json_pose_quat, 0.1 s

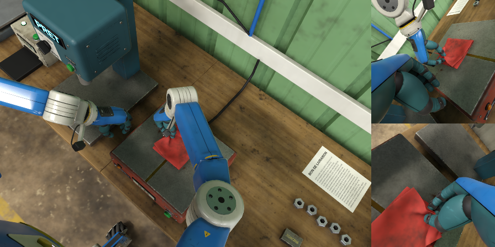R 568 110 24, 0 -39 -92, 0 92 -39, 0, tips 15 42 123, 21 55 125, 4 54 124. L 438 210 105, 0 0 -100, -93 37 0, 24, tips 15 -27 124, 21 -66 126, 4 -67 125. Base. Camera 233 -165 937, 39 26 -89, 65 -76 6
{"right": {"position": [0.568, 0.110, 0.024], "rotation": [0.001, 0.001, 0.980, -0.200], "gripper": 0.000, "thumb": [0.015, 0.042, 0.123], "index": [0.021, 0.055, 0.125], "middle": [0.004, 0.054, 0.124]}, "left": {"position": [0.438, 0.210, 0.105], "rotation": [0.002, -0.562, 0.827, 0.002], "gripper": 0.024, "thumb": [0.015, -0.027, 0.124], "index": [0.021, -0.066, 0.126], "middle": [0.004, -0.067, 0.125]}, "base": [0.000, 0.000, 0.000]}

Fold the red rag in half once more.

{"right": {"position": [0.568, 0.110, 0.025], "rotation": [0.004, -0.017, 0.980, -0.199], "gripper": 0.007, "thumb": [0.015, 0.035, 0.123], "index": [0.021, 0.061, 0.125], "middle": [0.004, 0.061, 0.125]}, "left": {"index": [0.021, -0.066, 0.125]}}
